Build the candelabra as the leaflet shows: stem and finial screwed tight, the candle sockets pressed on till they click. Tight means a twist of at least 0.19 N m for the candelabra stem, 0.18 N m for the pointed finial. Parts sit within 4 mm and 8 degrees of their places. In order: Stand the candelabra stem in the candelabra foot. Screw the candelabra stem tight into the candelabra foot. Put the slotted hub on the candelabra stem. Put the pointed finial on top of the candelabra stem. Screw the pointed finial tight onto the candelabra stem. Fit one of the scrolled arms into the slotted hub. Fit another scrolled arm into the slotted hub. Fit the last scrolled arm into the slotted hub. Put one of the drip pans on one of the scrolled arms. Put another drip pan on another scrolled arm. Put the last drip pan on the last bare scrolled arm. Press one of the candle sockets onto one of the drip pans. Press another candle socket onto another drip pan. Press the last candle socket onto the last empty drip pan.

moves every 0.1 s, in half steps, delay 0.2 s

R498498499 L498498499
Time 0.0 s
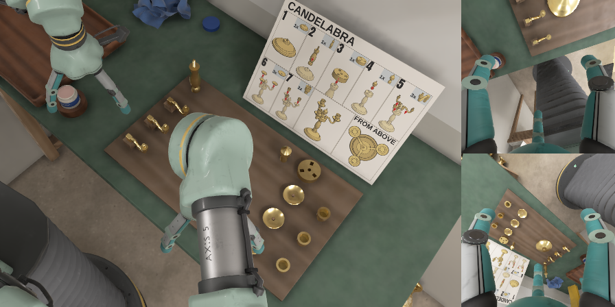C562 R498666309500600500412500548142t500418647i571541647m429541647e500617239 L434681381500600500588500452142t500582647i571459647m429459647e367631400

hold
R499496498
R505496495502500499500
R510496493504500501500
R516498489509500502500e501516483
R522498488509500502500e500518477
R527500484511500501500e499522475
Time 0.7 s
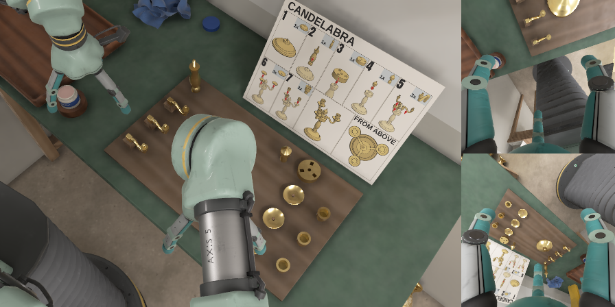C562 R499666308499600501412499548142t500418647i571541647m429541647e500619237 L434681381500600500588500452142t500582647i571459647m429459647e367631400

R533502483513498503500e501530473 L496498499
R537502483515498502500e502536470
R539506483516496504500e504542470
R541510482516494504500e505546474
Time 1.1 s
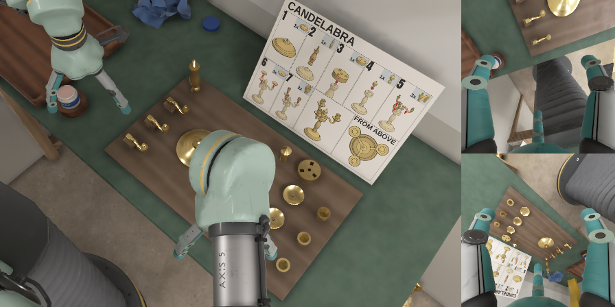C562 R505667306498600509412494548142t500418647i571541647m429541647e500624231 L434681381500600500588500452142t500582647i571459647m429459647e367631400

R541516484518492503500e508556475
R542522488519492503500e509560479
R544526494519490503500e510562485
R542528501519486503500e513562494
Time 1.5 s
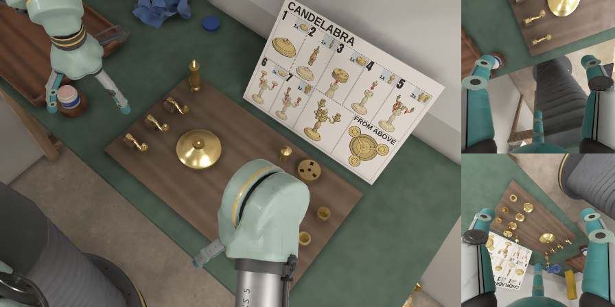C562 R512669304495598519411487543142t500418647i571541647m429541647e501634226 L434681381500600500588500452142t500582647i571459647m429459647e367631400

R540532508519482503500e515564502
R536534517519480501500e520570513
R534536526518478499500e522568521
R529534536516476498500e524566533
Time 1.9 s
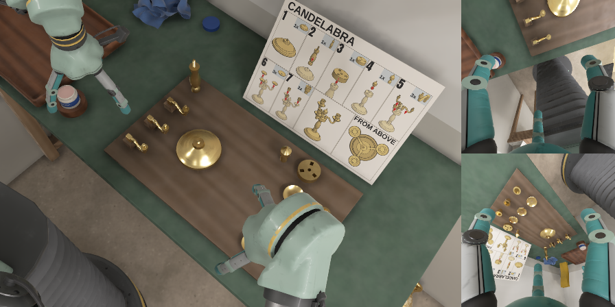C562 R520674305490595530408480534142t500418647i571541647m429541647e503645225 L434681381500600500588500452142t500582647i571459647m429459647e367631400

R524532543515472496500e526560541
R521528552515472494500e526556549 Le503500497
R519522559514470492500e528550555
R516516564513468488500e526538563 Le503498497
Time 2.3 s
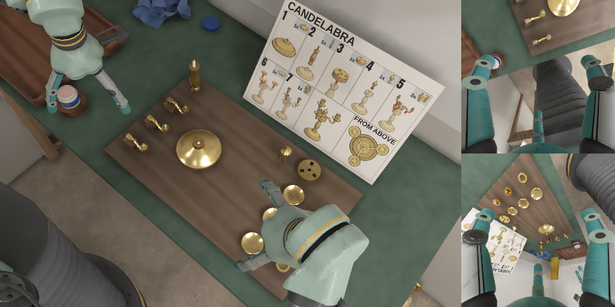C562 R526680311486592537404478517142t500418647i571541647m429541647e507655231 L434681381500600500588500452142t500582647i571459647m429459647e366631400

R511510570511466487500e527528567
R509504570510468485500e523516566
R507496571508468483500e521506569 Le503498497
R506490567507470481500e521494567
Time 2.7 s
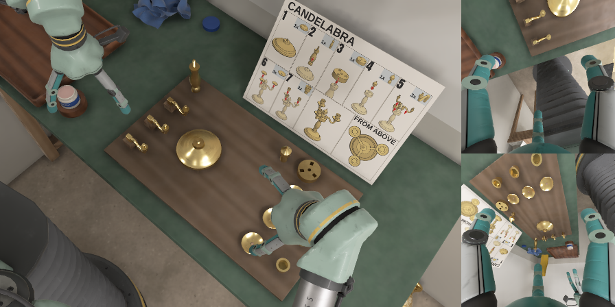C562 R529684323484590541401483497142t500418647i571541647m429541647e511660241 L434681381500600500588500452142t500582647i571459647m429459647e366630400

R505484563505472480500e518490565
R504480559503474481500e513486563
R501478556503476481500e510482557 Le506508500
R501476549503478481500e506478552
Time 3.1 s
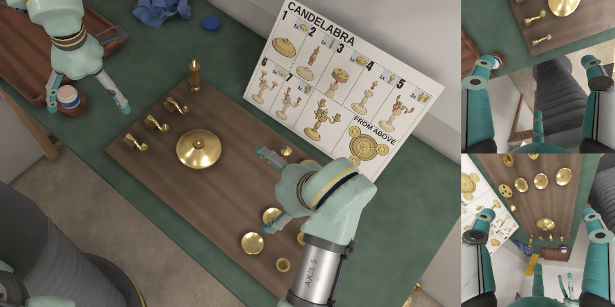C562 R530683334486590542402494479142t500418647i571541647m429541647e514659252 L434681381500600500588500452142t500582647i571459647m429459647e366630400

R501476541501480483500e507480548
R501474535501482483500e503478541
R502474529500486485500e501478535
R500480523501488487500e502482529
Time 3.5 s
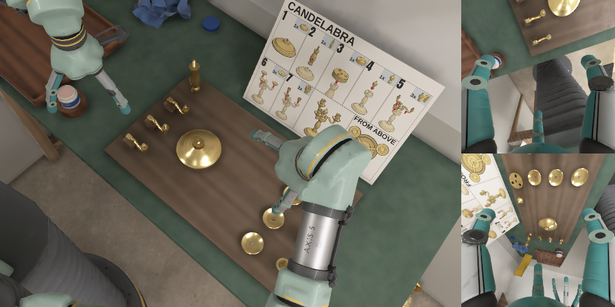C562 R531679343490591541406505466142t500418647i571541647m429541647e515655260 L434681381500600500588500452142t500582647i571459647m429459647e367630400

R500482516500492492500
R497486511500494494500
R497494505
hold
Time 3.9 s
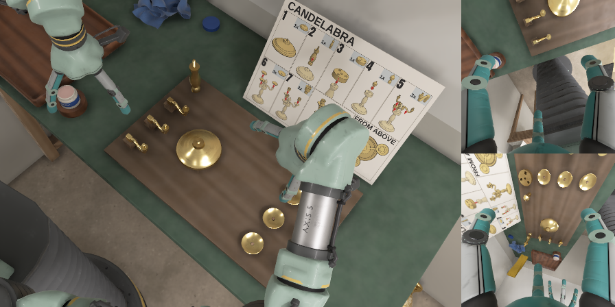C562 R532676347493591540409511459142t500418647i571541647m429541647e515652263 L434681381500600500588500452142t500582647i571459647m429459647e367630400

hold
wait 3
R495494497
R493492498
hold
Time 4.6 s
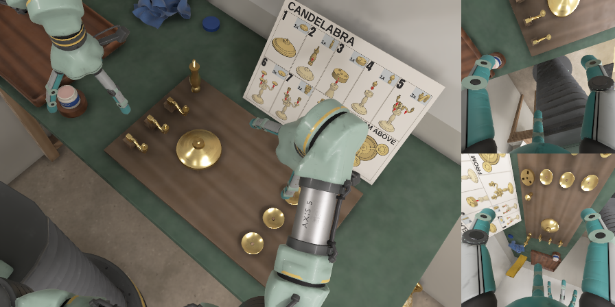C562 R532676347494591540410512459142t500418647i571541647m429541647e515652263 L434681381500600500588500452142t500582647i571459647m429459647e367631400

hold
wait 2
R494498500499498498500
R490500507499490496500
R480502518496478493500
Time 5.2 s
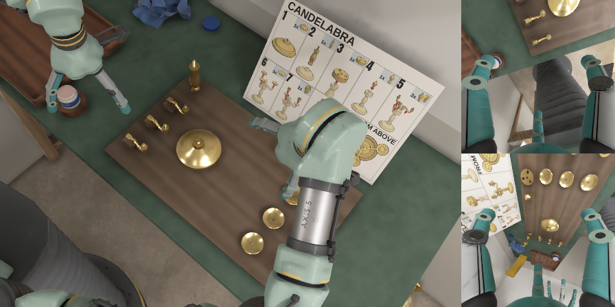C562 R532675347494591540410512459142t500418647i571541647m429541647e515652263 L434681381500600500588500452142t500582647i571459647m429459647e367631400

R469504529493462490500
R457508541490448486500e499478554
R449510547489436482500e497472563
R444508551486426479500e493468571
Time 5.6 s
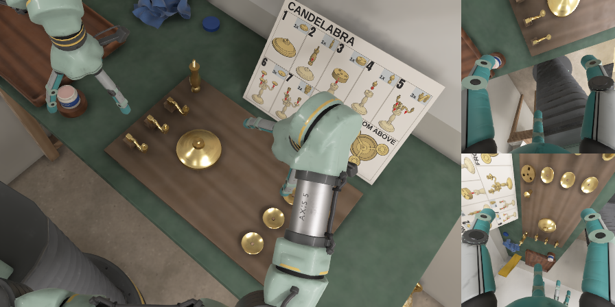C562 R529676351492593537418514445142t500418647i571541647m429541647e515650269 L434681381500600500588500452142t500582647i571459647m429459647e367631400

R439506550485418477500e490462582
R437504549483414478500e484458585
R438502546483412478500e480456584
R443498541483414478500e476454579
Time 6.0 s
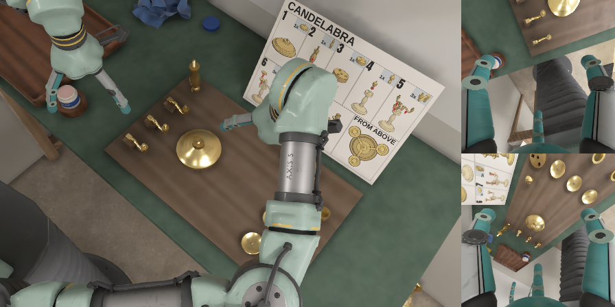C562 R519679359490596524451516414142t500418647i571541647m429541647e514644281 L434681381500600500588500452142t500582647i571459647m429459647e367631400

R449496533481420478500e473454574
R458492526483428482500e472456564
R464492518483438484500e472458558
R473490514487450489500
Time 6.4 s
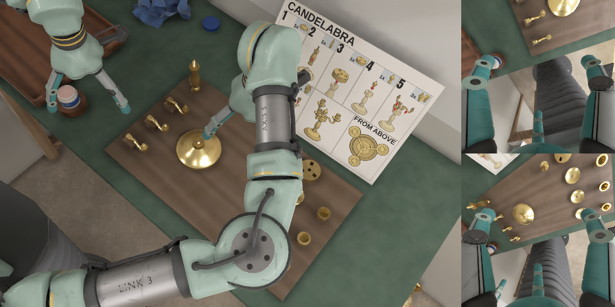C562 R510679366494599509501509400142t500418647i571541647m429541647e509636293 L434681381500600500588500452142t500582647i571459647m429459647e367631400

R480492510492464492500
R487494506495478495500
hold
R496496499
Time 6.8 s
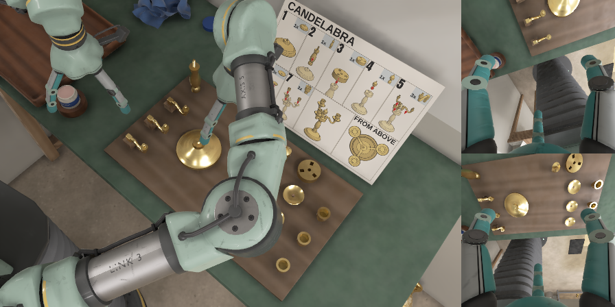C562 R506678368499600501529501404142t500418647i571541647m429541647e506631298 L434681381500600500588500452142t500582647i571459647m429459647e367631400

hold
hold
B501499499
B505492496
B512482490
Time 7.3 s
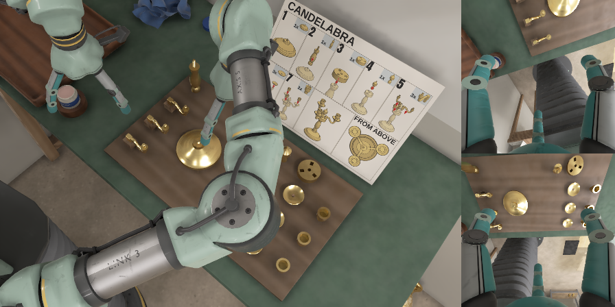C562 R506678368500600500532500405142t500418647i571541647m429541647e506631298 L434681381500600500588500452142t500582647i571459647m429459647e367631400

B520470484
B526461479
B530453475
B533449473
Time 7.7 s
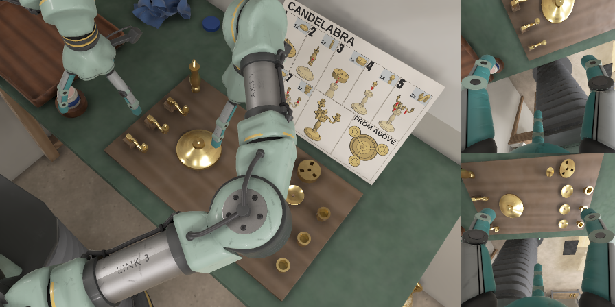C562 R522677364500600500528500404142t500418647i571541647m429541647e520631294 L451681379500600500586500448142t500582647i571459647m429459647e386631401

B534448472
B532450473
B529455475
B525462480
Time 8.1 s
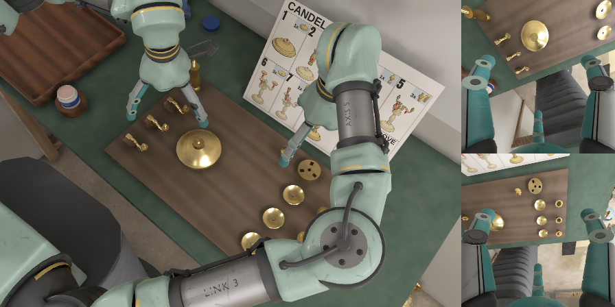C562 R553678354499600500521500402142t500418647i571541647m429541647e547631283 L483681374499600500582500442142t500582647i571459647m429459647e421631401

B519472485
B511483491
hold
hold
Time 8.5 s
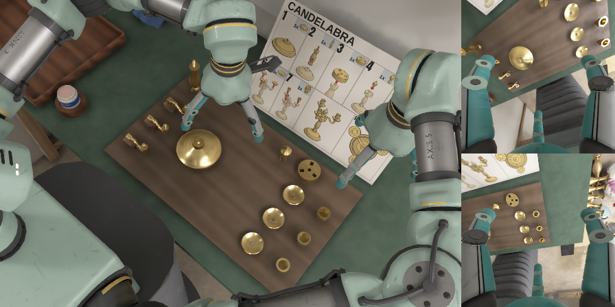C562 R574678344499600500515500401142t500418647i571541647m429541647e562630275 L505681369499600500578501438142t500582647i571459647m429459647e441631400

hold
hold
hold
hold
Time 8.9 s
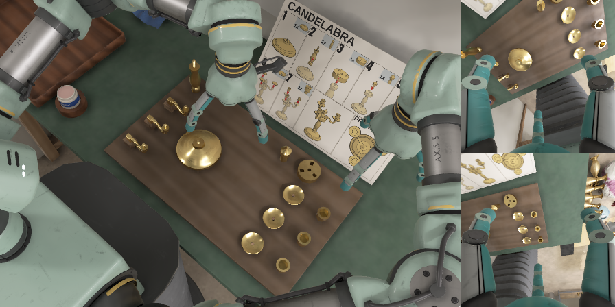C562 R572677344500600500515500401142t500418647i571541647m429541647e561630276 L503681369500600500578500438142t500582647i571459647m429459647e442631400

hold
hold
hold
hold
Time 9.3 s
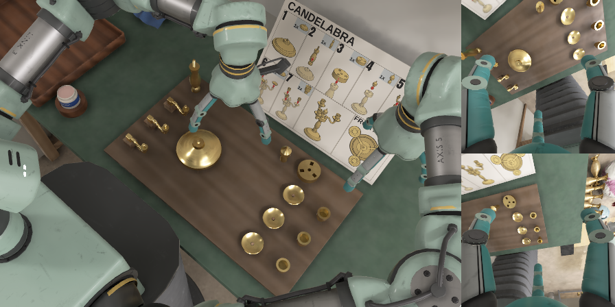C562 R574678344499600500515500401142t500418647i571541647m429541647e562631275 L506681369499600500578500437142t500582647i571459647m429459647e442631400

hold
hold
L492492517500492500500t500498500i498501500m502501500
L483488536500484500500t500490500i491505500m509505500
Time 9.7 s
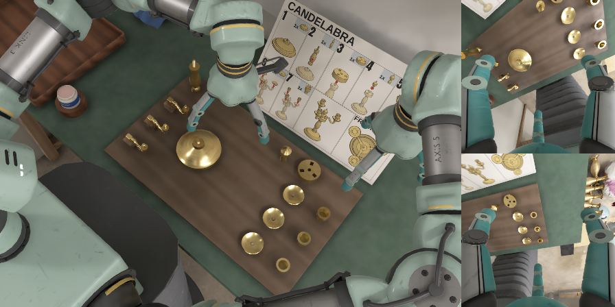C562 R573678344500600500515500401142t500418647i571541647m429541647e562631275 L505681369500600500578500438142t500582647i571459647m429459647e442631400

L472494562500476500500t500488500i490506500m510506500
L465508576500470500500t500490500i490506500m510506500
L463524585500454500500t500493500i491505500m509505500
L464532587500438500500t500494500i490506500m510506500
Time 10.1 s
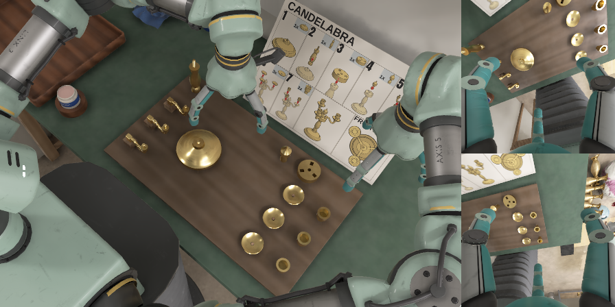C562 R574678344499600500515500401142t500418647i571541647m429541647e562631275 L502680376500600500584500445127t500571647i562464647m438464647e436631403

L460542594502426499500t500495500i490506500m510506500
L455548606502424499500t500494500i490505500m510505500
L451556615502426499500t500493500i490506500m510506500
L450560620500430500500t500492500i490506500m510506500
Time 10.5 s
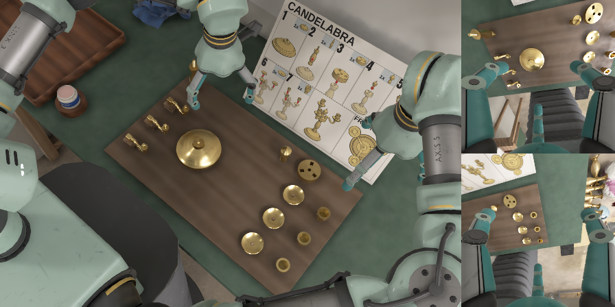C562 R574678344499600500515500401142t500418647i571541647m429541647e562631275 L496686392500600500598500479104t500564647i550471647m450471647e427637410

L451560615500428500500t500492500i490506500m510506500e450558529
L455556608500426500500t500491500i490506500m510506500
L460552594502428499500t500491500i489506500m511506500
L465548584502438499500t500491500i490506500m510506500
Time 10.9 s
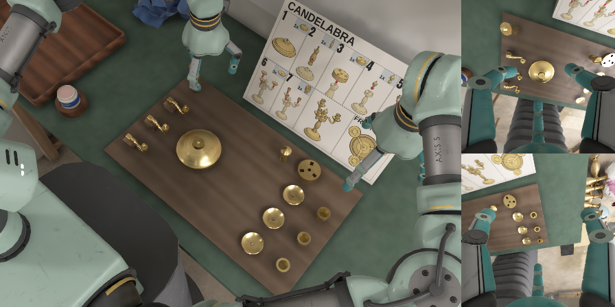C562 R574678344500600500515500401142t500418647i571541647m429541647e562631275 L488698414500600499596500528076t500552647i537479647m463479647e417646416

L467550576502460499500t500488500i495503500m505503500
L470552571502480499500t500488500i496502500m504502500
L476548555t500488500
L484538538t500493498i489507496m511507496
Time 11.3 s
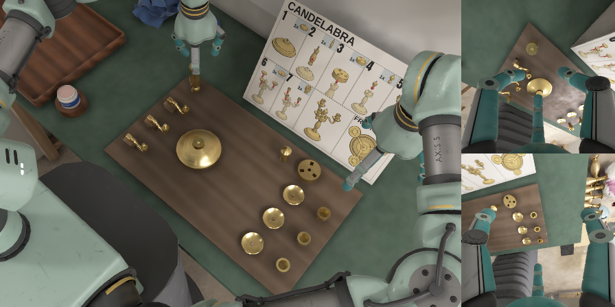C562 R574678344500600500515500401142t500418647i571541647m429541647e562631275 L483706427500600500585500553055t500541647i529484647m471484647e412652418

L493524519t500497500i499500500m501500500
L496512507t500498500
L498504501500500500500
Lt500499500
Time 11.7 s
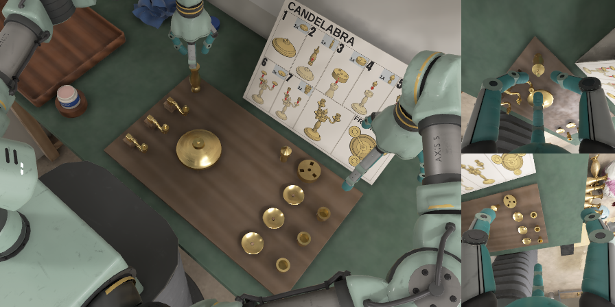C562 R573678344500600500515500401142t500418647i571541647m429541647e562631275 L481713434500600500584500554041t500532646i523487646m477487646e411655418

L498498499i501500500m499500500
hold
hold
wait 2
L495494497
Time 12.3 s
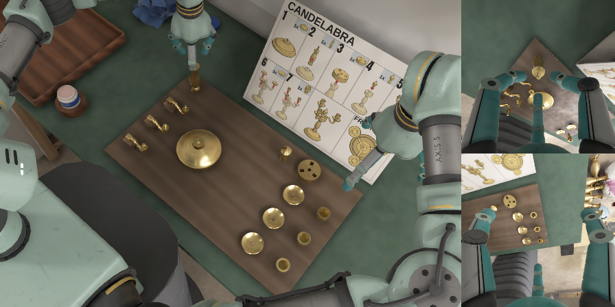C562 R574678344500600500515500401142t500418647i571541647m429541647e562631275 L480713434500600500584500554045t500531647i526485647m474485647e411655418

hold
hold
L497496497
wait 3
L501516498
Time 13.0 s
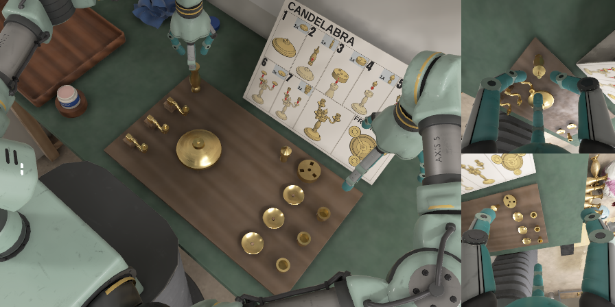C562 R574678344500600500515500401142t500418647i571541647m429541647e562631275 L480713433500600500584500554045t500531647i526485647m474485647e411655418

L504532499
L504548499
L502550499
L500548500
L498540499
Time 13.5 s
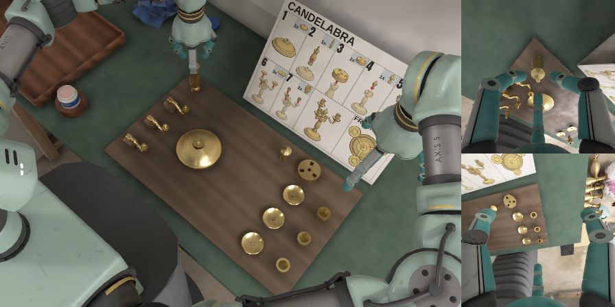C562 R574678344500600500515500401142t500418647i571541647m429541647e562631275 L481718433500600500584500554045t500531647i526485647m474485647e412659418

L498526499
L498514499
hold
hold
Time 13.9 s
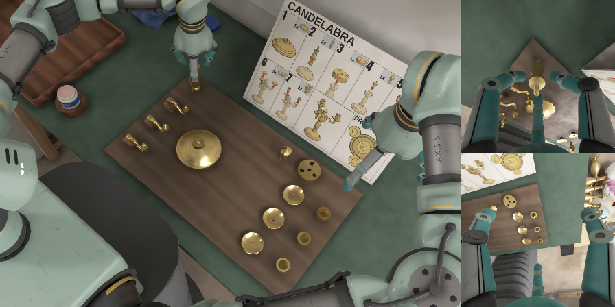C562 R574678344500600500515500401142t500418647i571541647m429541647e562631275 L481725433500600500584500554045t500531647i526485647m474485647e412663418

hold
Lt500496500i496502500m504502500
Lt500488500i489506500m511506500
Lt500488500i489506500m511506500
Lt500488500i489507500m511507500
